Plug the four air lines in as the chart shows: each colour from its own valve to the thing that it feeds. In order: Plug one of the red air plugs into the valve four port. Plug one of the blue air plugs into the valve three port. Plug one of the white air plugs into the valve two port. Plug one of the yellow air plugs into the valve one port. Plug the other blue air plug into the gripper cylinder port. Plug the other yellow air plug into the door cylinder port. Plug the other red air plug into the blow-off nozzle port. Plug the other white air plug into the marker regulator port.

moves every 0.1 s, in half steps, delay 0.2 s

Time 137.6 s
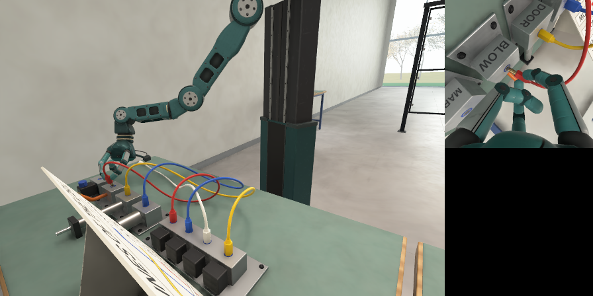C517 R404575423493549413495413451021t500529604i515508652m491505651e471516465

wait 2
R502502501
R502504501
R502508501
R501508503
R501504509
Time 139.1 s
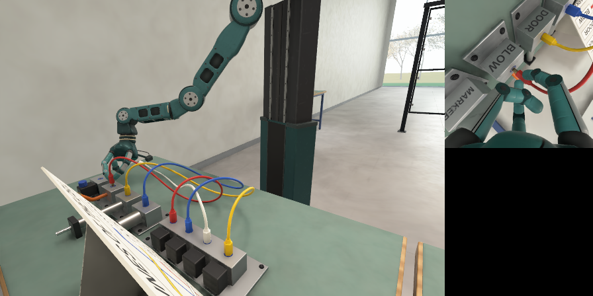C517 R404576427493549413495413452021t500529604i514508652m491505652e472517467

hold
hold
hold
R501502503
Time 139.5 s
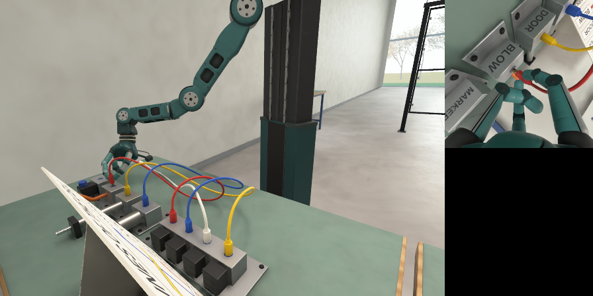C517 R405576427493549413495413451021t500529604i514508652m491505652e472517467

R501506503
R501512503
R500516500
R500514500
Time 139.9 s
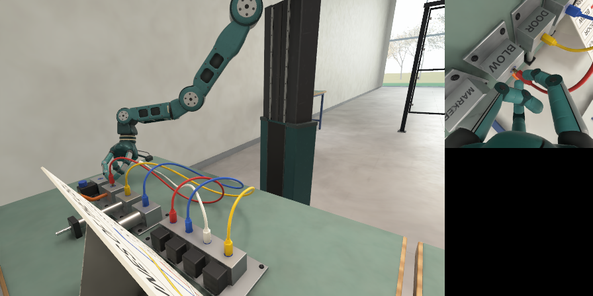C517 R405576427493549413495413452021t500529604i514508652m491505652e472516467

hold
hold
hold
Ri504503500m495503499
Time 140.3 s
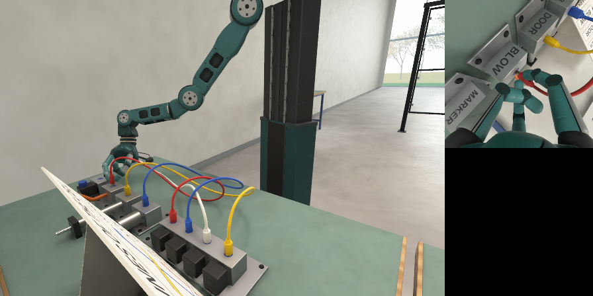C517 R405578427493549413495413452021t500529604i514508652m491505652e471516467

Rt500500501i507504500m492505499
Rt500500502i510506500
Ri509505500m491505500
Ri501500500m497502501
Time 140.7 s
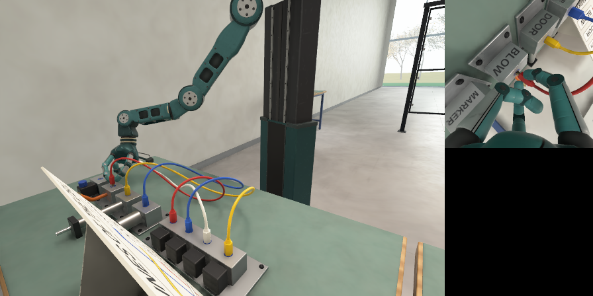C517 R405579427493549413495413451028t500529605i518511652m486508650e471516467

Ri496498501m500500502
hold
hold
hold
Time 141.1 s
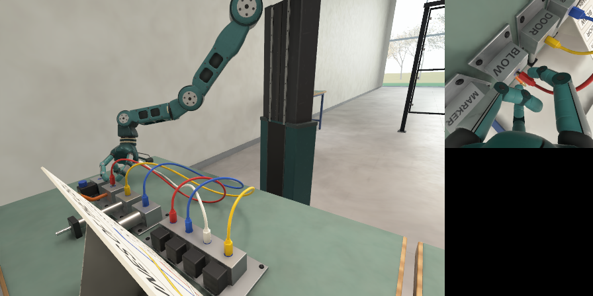C517 R405578427493549413495413451033t500529606i520512653m482510652e471516467

hold
R501488498500498500500
R501478496502498501500
R503474491502496501500
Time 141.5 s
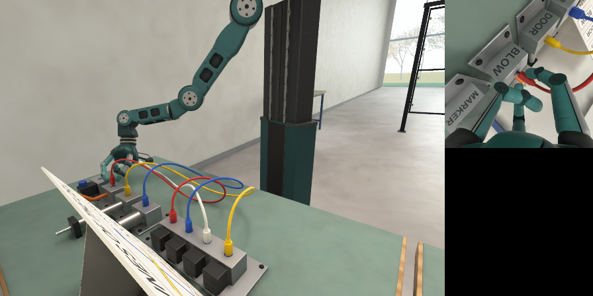C517 R405578427493549413495413451031t500529606i519511653m483510652e471516467

R506478485i499499499
R502486488500498500500
hold
hold
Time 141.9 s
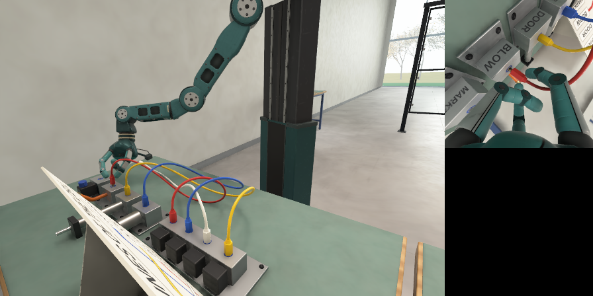C517 R405573425495550413496413450031t500529606i519511652m483510652e473517466

hold
Ri489493497m512493496
hold
Ri489493497m512493496
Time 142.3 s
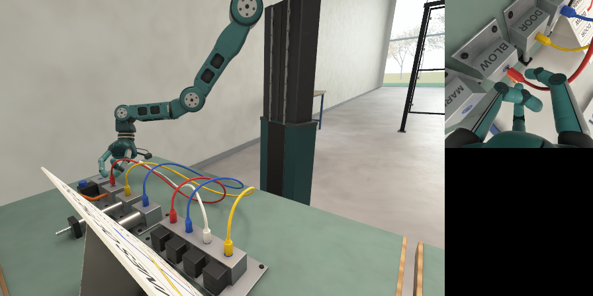C517 R405573425495550413496413450030t500529606i518510652m483510652e473517466

Ri489493497m512493496
Ri488493496m513493495
Ri487493495
Rt500500499m512493493
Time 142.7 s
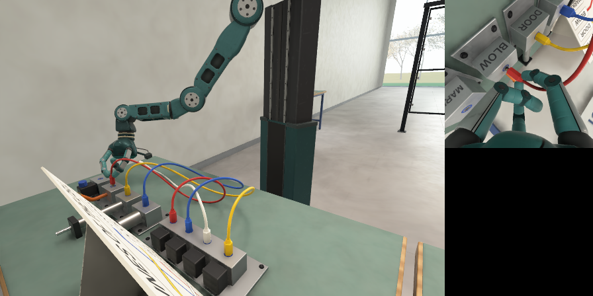C517 R405573425495550413497413451020t500529606i512507653m490506652e473517466

Rt500500498
hold
hold
hold
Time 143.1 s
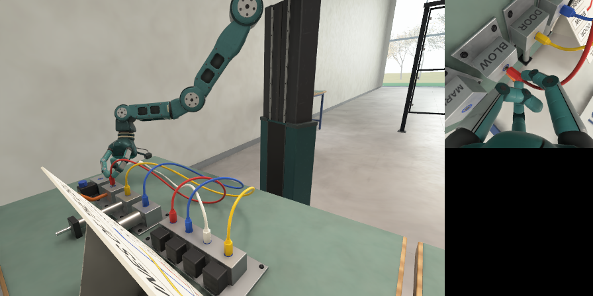C517 R405573425495550413497413451019t500529604i512507653m490506652e473517466

R499504502
R497506503
R497510503
R497514501
R500516500
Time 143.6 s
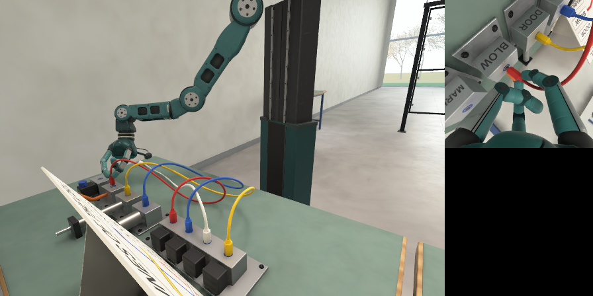C517 R405573425495549413497413451019t500529604i512507654m490506652e472517466

R500520500
R502522501
R502522501503500499500
hold
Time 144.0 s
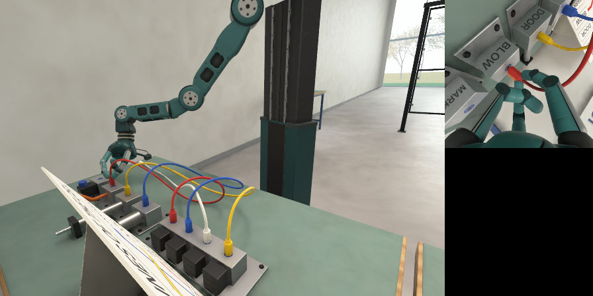C517 R404574425495549413497413451019t500529604i512507654m491505652e471516466

R503516499
Rt500500501
hold
Rt500500502
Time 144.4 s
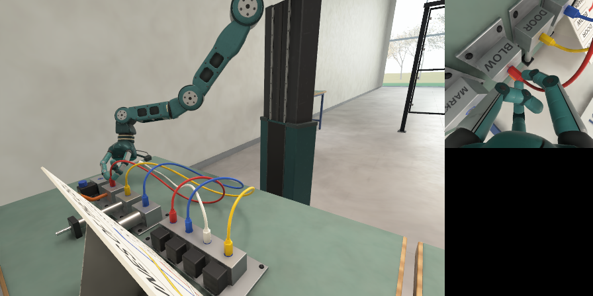C517 R405575425494549413498413451020t500529604i512507654m491505652e471516466

hold
R502514501
R502508501
R502502501
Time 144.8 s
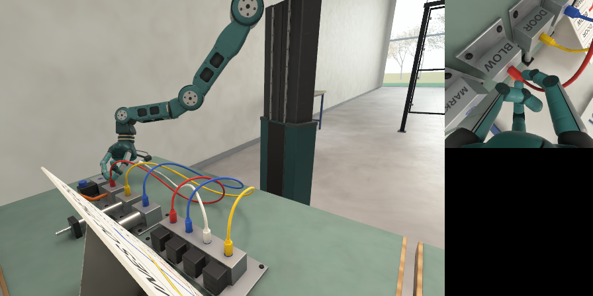C517 R405575425494549413498413451020t500529606i512507654m491505652e471516466

R502498501
R502494501
R502494501
R502494501
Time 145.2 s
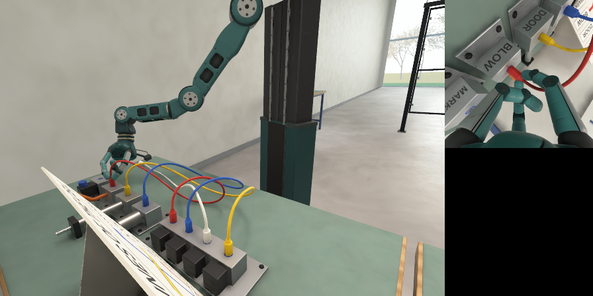C517 R405575425495550414497413450019t500529606i512507654m491505652e472517466

hold
hold
hold
hold
R499494502t500500498
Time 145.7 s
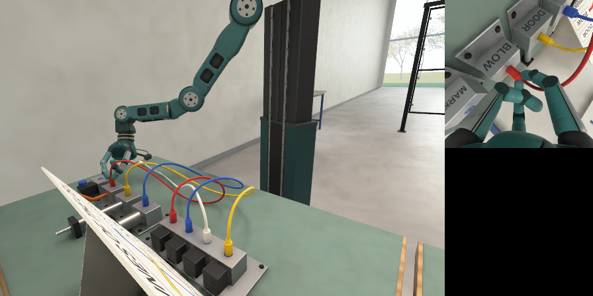C517 R405574425495550414497413450019t500529606i512507654m491505652e472517466

R501492503
hold
hold
hold
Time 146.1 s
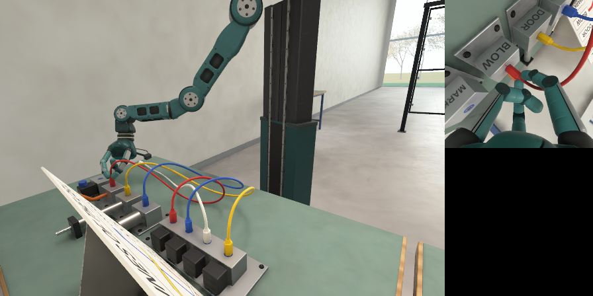C517 R405574425495550414497413450018t500529604i511506654m492505652e472517466

Rt500500501i508505499m492505499
hold
Rt500500502i508505499m492505499
Ri509505500m490506500
Ri505503501m492505502
Rt500500498i502501500m495503502
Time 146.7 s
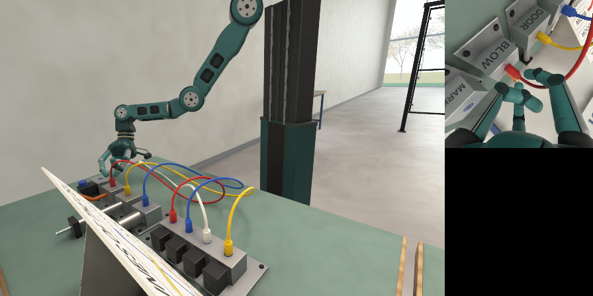C517 R405573425495550413497413450029t500529606i519511652m484509650e472517466

hold
Rt500500498
hold
hold
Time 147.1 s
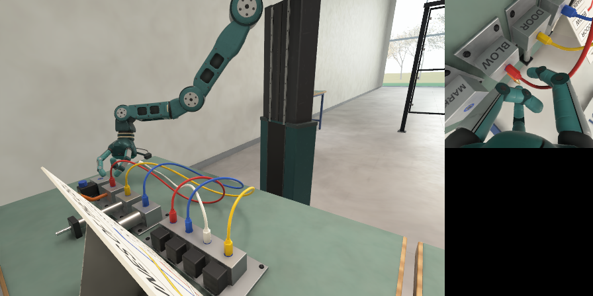C517 R405573425495550413497413450037t500529605i522513652m478513652e472517466

Rt500500501
Rt500500502
R499502497t500500502
R499504497
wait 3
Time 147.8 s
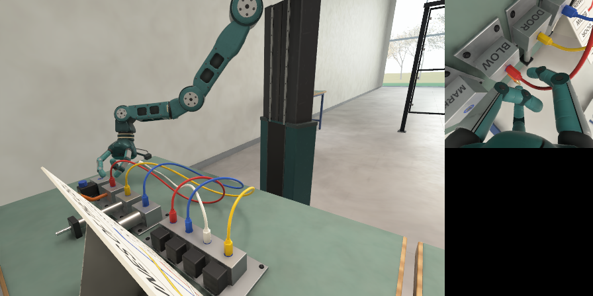C517 R405574425495550413497413450037t500529606i522513652m478513652e472517466

hold
R501496520
R504492542502500501500
R506486569512494507500
R510482583526486512500
R512480583539480517500
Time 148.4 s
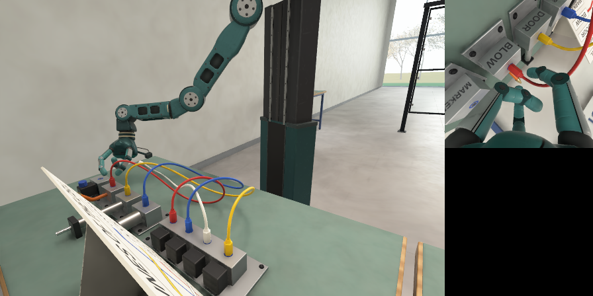C517 R405573433495552415499415448037t500529606i522513652m478513652e473518469

R513482575545476521500
R512482566547474522500
R512484560549474523500
R513484556549476523500
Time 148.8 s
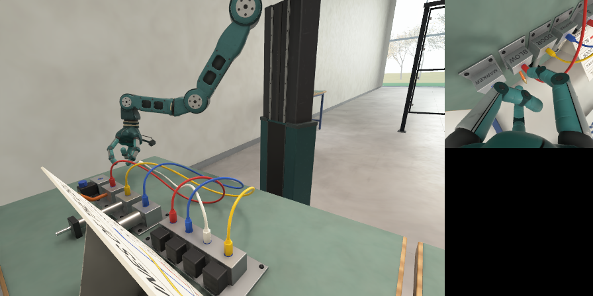C517 R408569450498574433519435427037t500529606i522513652m478513652e478521469

R514486554549476523500
R515486552550476521500
R513486550550476521500
R514488548549476523500
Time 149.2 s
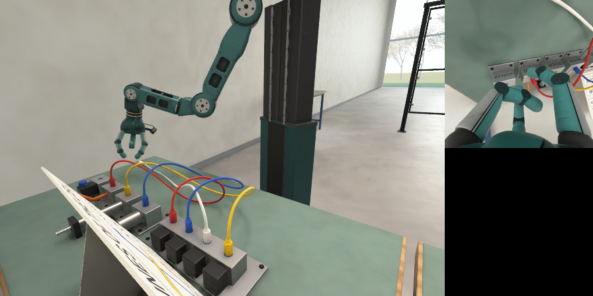C517 R410567460494591458539463415037t500529606i522513652m478513652e485524467

R512490547549476523500
R512492547550476521500
R512494549550476521500
R511500551550476521500
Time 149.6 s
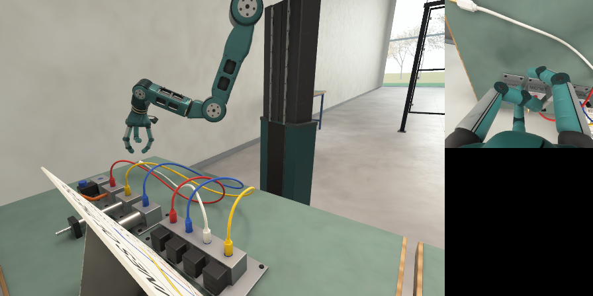C517 R412565472484598490556501417037t500529606i522513652m478513652e496529465

R508506552549476523500
R502516552545478521500
R496526550541480517500
R489536536526488510500
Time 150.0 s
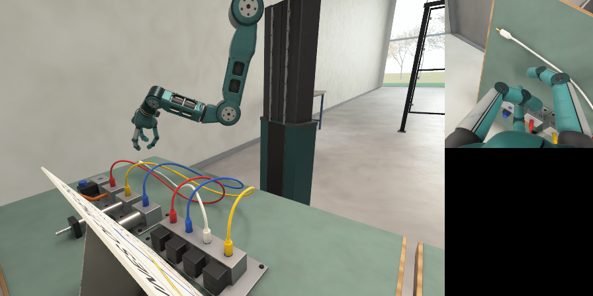C517 R413565485466591523567540437037t500529606i522513652m478513652e509532465

R485538522
R488526510
hold
hold
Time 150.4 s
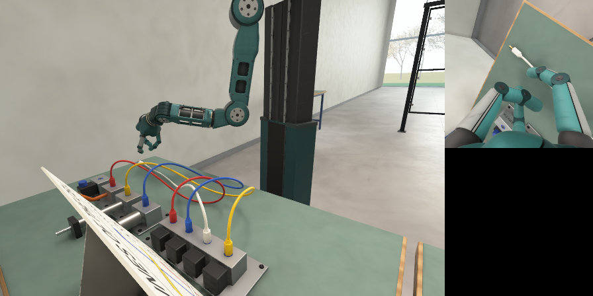C517 R411571490461587531568550446037t500529606i522513652m478513652e511532465

hold
R500500500
hold
hold
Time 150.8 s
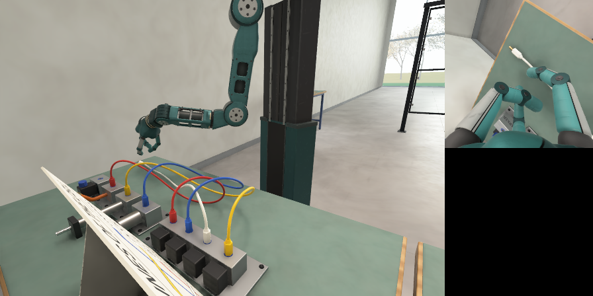C517 R411572490461587531568550446037t500529606i522513652m478513652e511532465

R500500500
R499502502
R492512510500502500500
R483526523500504500500
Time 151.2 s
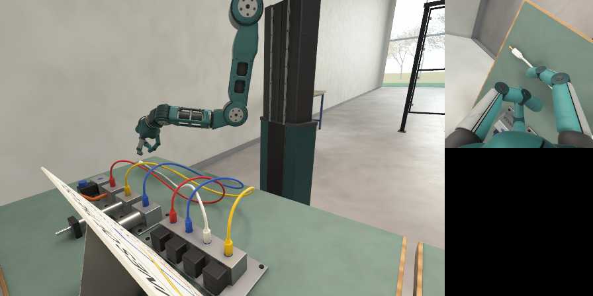C517 R411572490461587531568550446037t500529606i522513652m478513652e511532465

R469544538500506500500
R460556549499508502500
R461558547499508502500
R468552539500508500500
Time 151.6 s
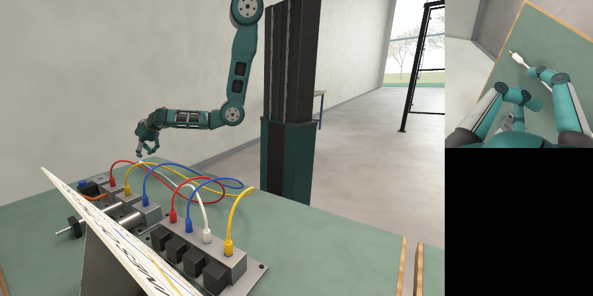C517 R406579496462587532566550444037t500529606i522513652m478513652e504531466

R478540524
R486526514
R496514505
hold
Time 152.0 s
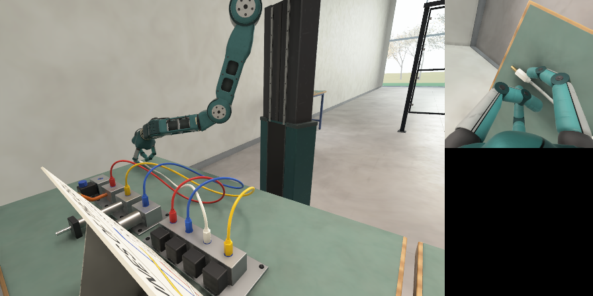C517 R400589503464587534564550441037t500529606i522513652m478513652e495529468

hold
hold
Ri491495500m508495500
Ri488493497m511493498
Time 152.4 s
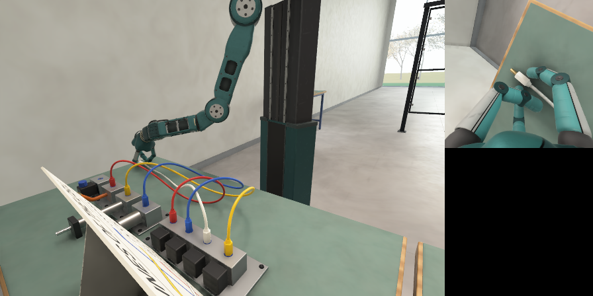C517 R400590504463587534563550441037t500529606i522513652m478513652e495528468

Ri487493496m512493497
Ri487492494m513493495
Ri487493495m513493495
Rm513493494
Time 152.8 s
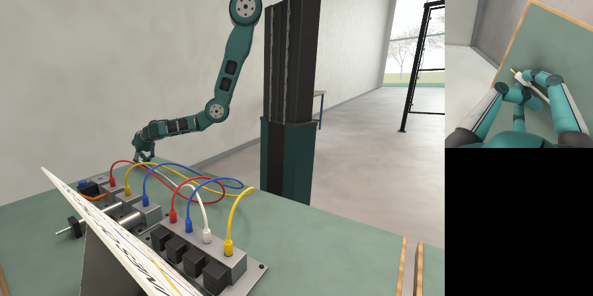C517 R400590503463587534564550441022t500529606i512507651m487507651e495529468

Ri487493494
Rt500500499
Rt500500498
hold
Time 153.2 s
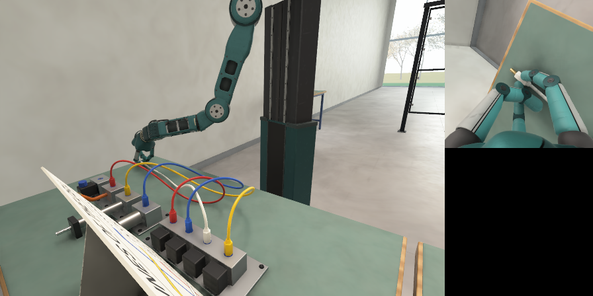C517 R400589503463587534563550441020t500529606i511506652m488507652e495529468

hold
hold
hold
R505484493
R511468487497502501500
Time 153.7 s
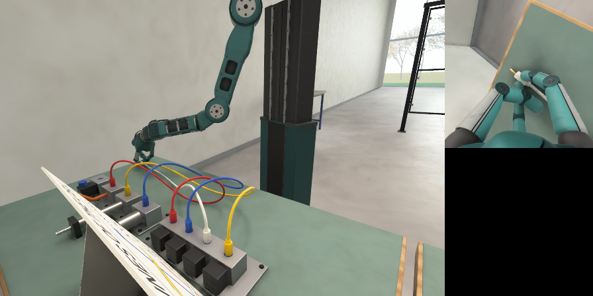C517 R400589503463587534563550441020t500529604i511506652m488507652e495529468

R510454472485510501500
R507450458473520498500
R499452446461526496500
R494460442453530495500
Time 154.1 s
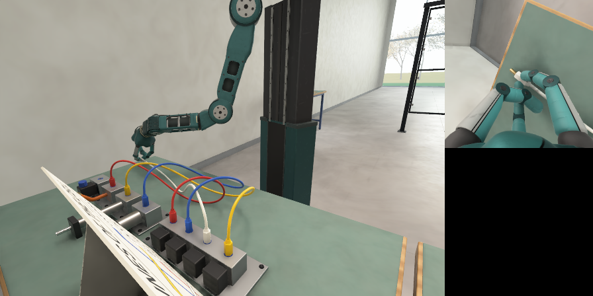C517 R402581498465590528559544432020t500529604i511506652m488507652e498529467

R489466443448532496500
R489468445449534494500
R488470446449532494500
R487472448449532494500
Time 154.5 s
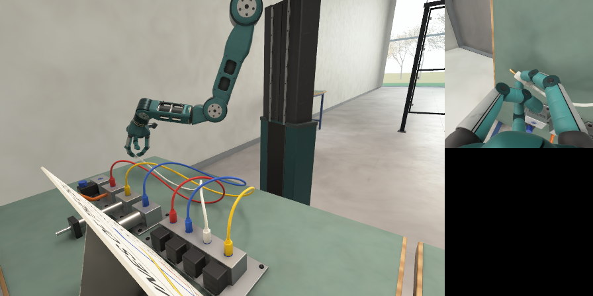C517 R401574486471596503542515410020t500529604i511506652m488507652e490527467

R487476448449532494500
R487478448449532494500
R485482448449532494500
R485484448450532492500
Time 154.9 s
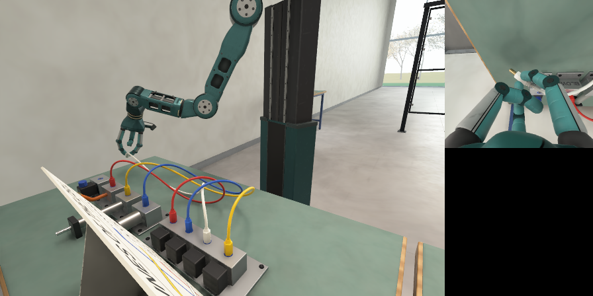C517 R398569474472593475520480404020t500529604i511506652m488507652e483523468

R485486448450532492500
R485488448450532492500
R485490448449532494500
R486494446452530493500
